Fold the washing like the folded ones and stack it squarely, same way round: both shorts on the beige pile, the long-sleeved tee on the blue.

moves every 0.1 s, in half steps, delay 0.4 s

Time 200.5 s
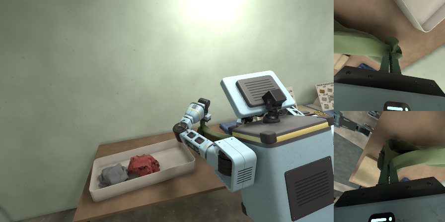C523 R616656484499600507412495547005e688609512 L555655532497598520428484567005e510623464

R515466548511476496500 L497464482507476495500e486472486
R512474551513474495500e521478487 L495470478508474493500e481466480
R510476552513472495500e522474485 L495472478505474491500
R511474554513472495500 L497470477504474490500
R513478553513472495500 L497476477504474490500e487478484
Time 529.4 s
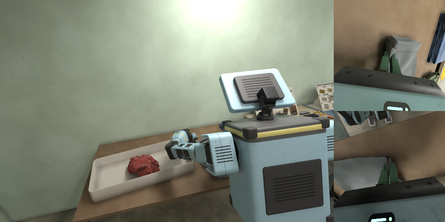C523 R563717466507599507402509482005e631650488 L546716558547579539585447506006e496658465

hold
hold
hold
R497490499499500503500 L495490498499500503503
R491470499498500505500 L483474494497500503500
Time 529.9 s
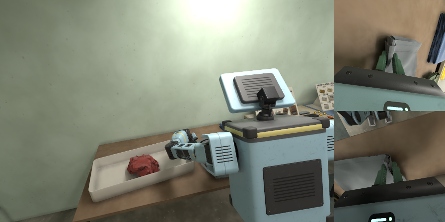C523 R563717466507599507402509482024e631650488 L546716558547579539585447506030e496658465

R487458499498500505505 L475462491495500504500e477470496
R486454497498500505500 L471460488495500504500
R490464497498500505500 L481468490497500503500
L490486497499500503500
L498498501499500503506
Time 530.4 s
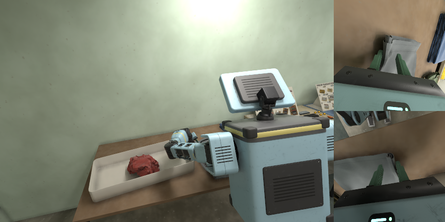C523 R562713466505600506402506482041e631648489 L544713557545581538586449507038e493655465

hold
hold
L500500500499500498497
hold
L500500500500500500500
